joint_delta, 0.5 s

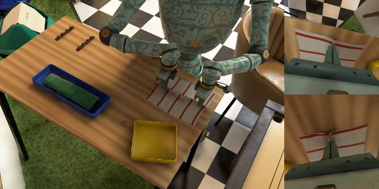R joints 41 40 -63 123 90 -121 53, 344 -161 26, 1 1 -100, -84 54 0, 2. L joints 51 4 -61 84 86 -127 -17, 446 -3 28, 0 -1 -100, 83 -56 0, 2. Torso joints 333. Base. Camera 1357 -364 1127, -65 7 -75, 2 100 7

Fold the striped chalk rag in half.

R645536498538702426584502 L607474507493665387611501 B500500500
